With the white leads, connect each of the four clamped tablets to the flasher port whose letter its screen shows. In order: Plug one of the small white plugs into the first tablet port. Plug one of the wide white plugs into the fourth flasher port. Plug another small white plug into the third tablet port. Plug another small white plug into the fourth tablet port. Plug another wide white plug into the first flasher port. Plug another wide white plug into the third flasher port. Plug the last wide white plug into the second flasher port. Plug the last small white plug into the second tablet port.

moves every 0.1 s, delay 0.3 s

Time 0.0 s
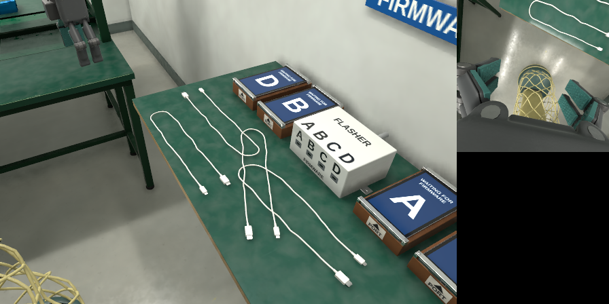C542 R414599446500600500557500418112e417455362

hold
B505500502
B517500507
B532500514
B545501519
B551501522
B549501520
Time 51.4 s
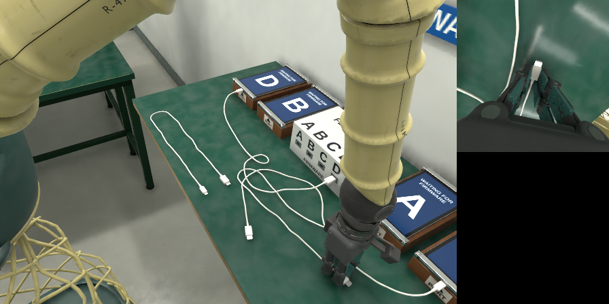C542 R556668343500600500419500442015e520496332

R483466535500483500500
R479477549499477500500
R478491557499472500500
R478499559499469500500
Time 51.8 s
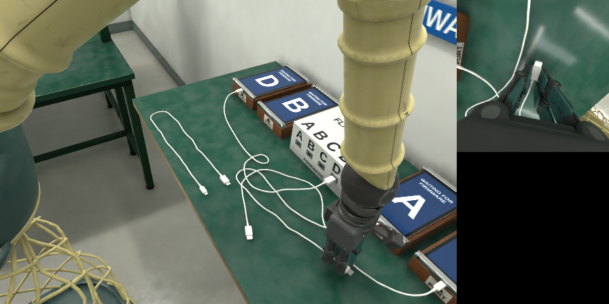C542 R555659346500600501424500435015e516488331

R479501558500467500500
R479501558501466500500e496504525
R479501559501466500500e497506524
R478501561501467499500e495506527
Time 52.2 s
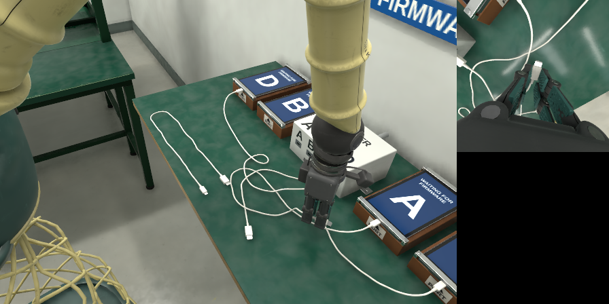C542 R546653369501600499455499411015e509483346

R477501560501469499500
R480501560501471500500
R487501559501475500500
R501506553501481500500
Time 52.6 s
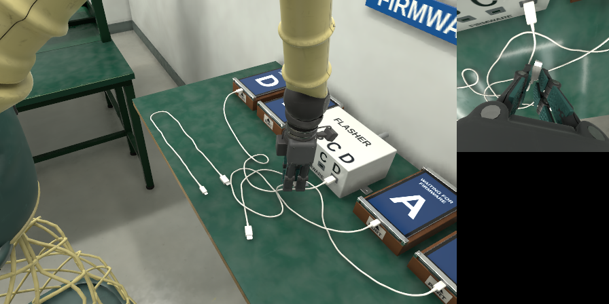C542 R538653395502600500504499400015e507485359

R514510545501487500500
R520510530501493500500
R519508516e513518499
R512503506
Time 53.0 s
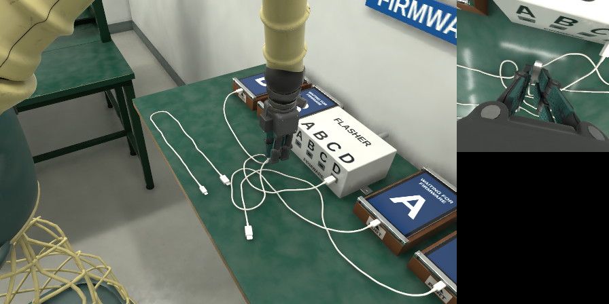C542 R533655420502600500540499409015e506490370

R505500502
R501499501
R500500501
hold
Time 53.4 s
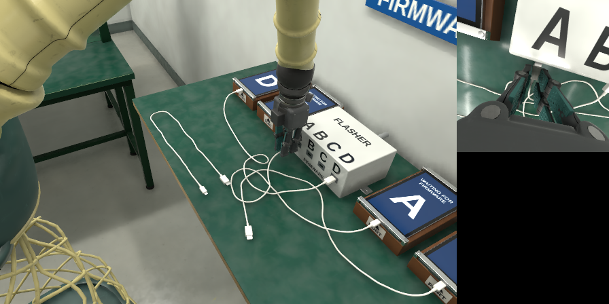C542 R540658428502600501546500411015e512498371

hold
hold
hold
hold
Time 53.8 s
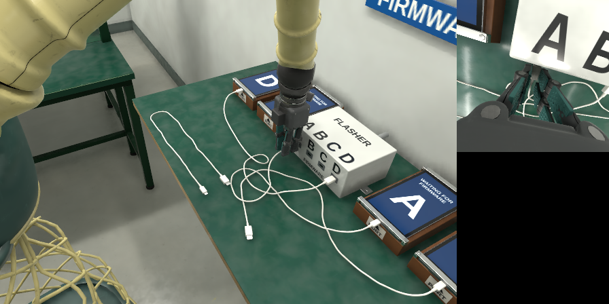C542 R541658429502600501546500411015e511498371

hold
hold
R499500500
hold
hold
R500500500
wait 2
R501499502
R502499503
R504500504
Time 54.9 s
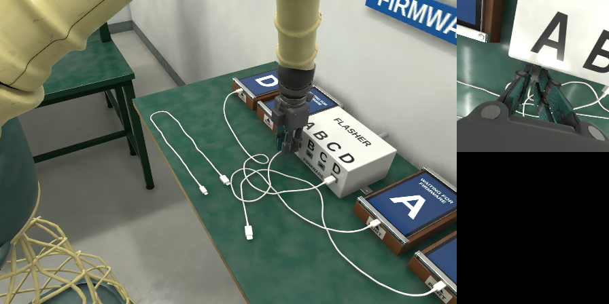C542 R541658429502600501546500411015e512498371

R505500504
R506500504
R507500504
R508500504
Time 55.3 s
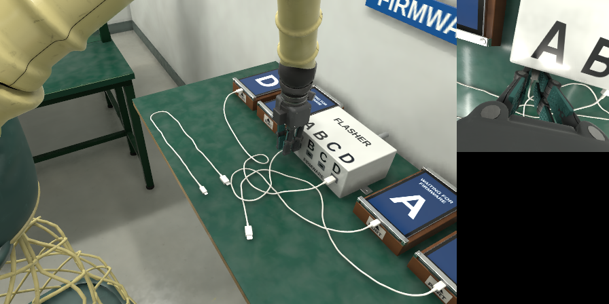C542 R542658430502600501546500411015e512499371

R508501504
R506501503
hold
hold
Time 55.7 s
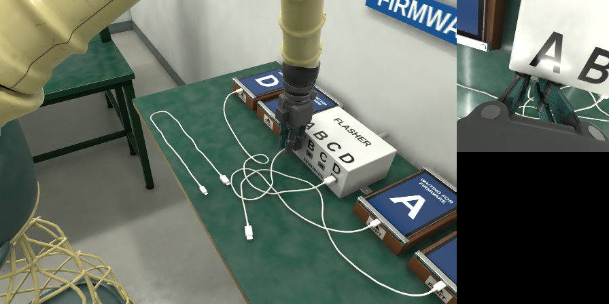C542 R543658431502600501546500411015e513500370

R502501501
R500501500
R499501499
hold
hold
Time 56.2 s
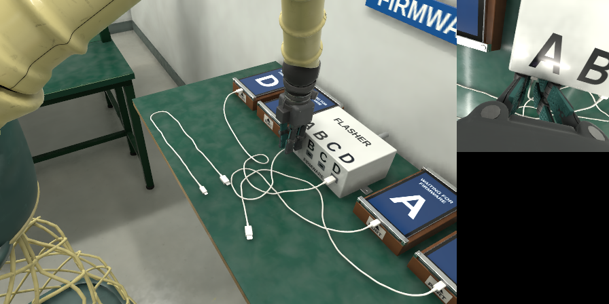C542 R543658431502600501546500411015e513500370

R500501500500500500515
hold
hold
hold
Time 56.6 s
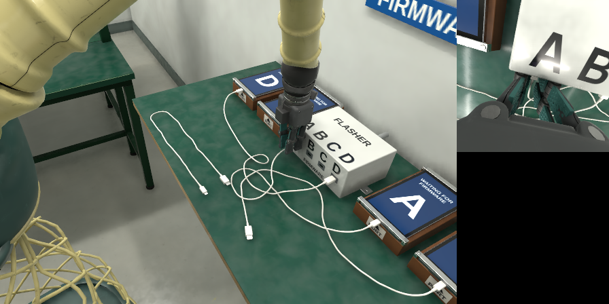C542 R543658431503600502546500411015e512500371

R496491498
R491477495
R482470486500507500500
R472473472499520501500
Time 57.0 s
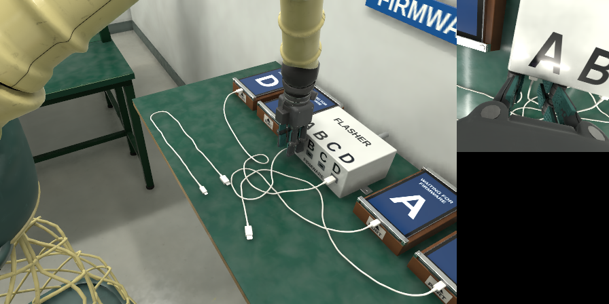C542 R543658431503600502546500411030e512500371

R470483463499530501500e474466498
R476493461500535501500
R482500461500537501500
R485503462499538501500
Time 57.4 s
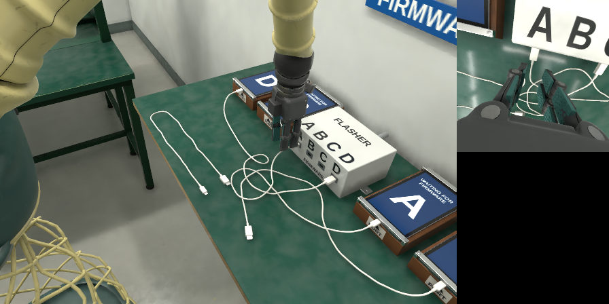C542 R536648424502600501534500406030e505488368

R486503465499538501500
R485503466500538501500
R485502466500538501500
R486502467500537501500
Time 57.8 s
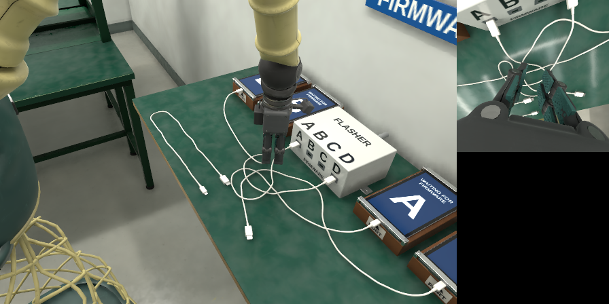C542 R527647408502600500481501402030e496479370

R486503467499537500500
R485505465499537500500
R485510463500537500500
R484517460501536501500
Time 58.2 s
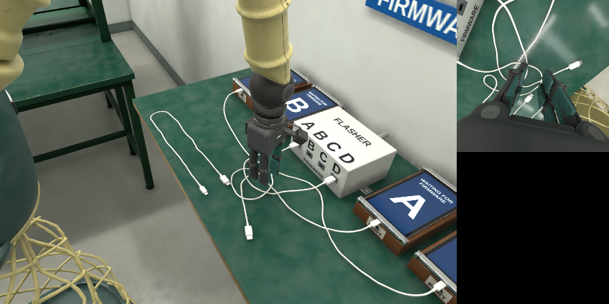C542 R521648393501600500431501428030e492475371

R487523467500529501500
R492526482500519500500
R497521494499509500500
R498511499499503500500
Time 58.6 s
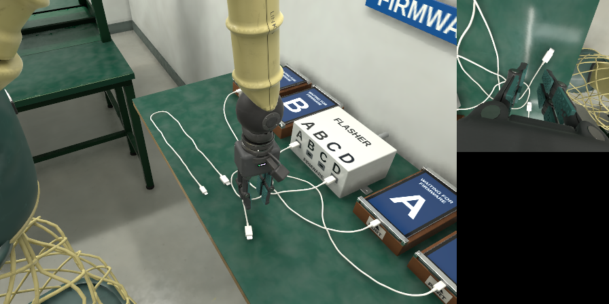C542 R514652378500600500403500475030e495476368

hold
hold
hold
R500500501
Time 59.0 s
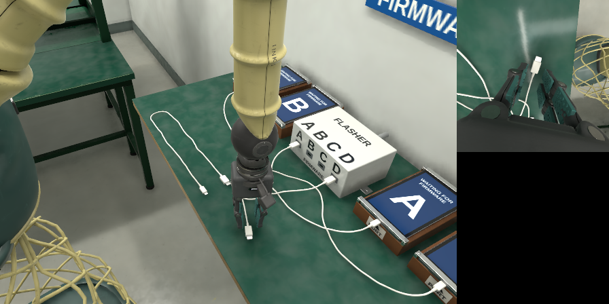C542 R512661373500600500400500493030e501483368

hold
hold
hold
R500509500
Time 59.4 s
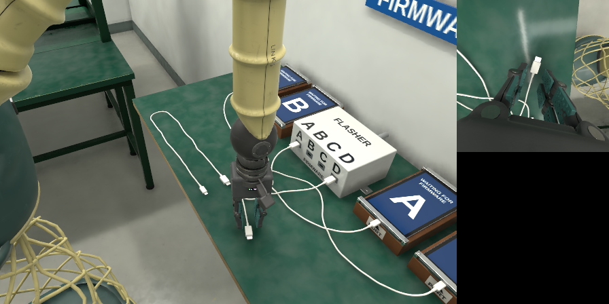C542 R512661373500600500400500493030e501483369

R500517500
R500518500
R500512500
R499505500
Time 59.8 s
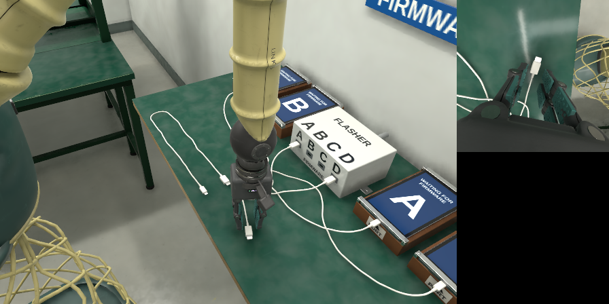C542 R512663373500600500400500493030e502485369

hold
hold
R499501500500500500490
R499501500500500500490
